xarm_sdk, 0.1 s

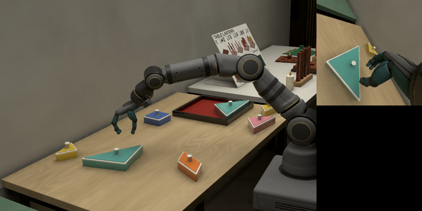R 621 202 906, 0 -1 -100, 96 26 0, 36, tips 12 15 104, 18 64 105, 3 64 105. Base. Camera -189 1501 1497, 44 -84 -31, -89 -45 -4
arm.set_servo_cartesian([621.1, 201.5, 906.4, 180.0, 0.5, 105.3])
arm.set_gripper_position(377)
arm.move_thumb(12.2, 15.3, 104.2)
arm.move_index(17.9, 63.6, 104.8)
arm.move_middle(3.4, 63.7, 105.0)
base.move(0.0, 0.0, 0.0)

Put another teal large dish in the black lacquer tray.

arm.set_servo_cartesian([631.8, 234.1, 899.8, 180.3, 0.2, 107.8])
arm.set_gripper_position(381)
arm.move_thumb(12.0, 15.3, 104.4)
arm.move_index(17.9, 63.2, 104.6)
arm.move_middle(3.7, 63.8, 105.7)
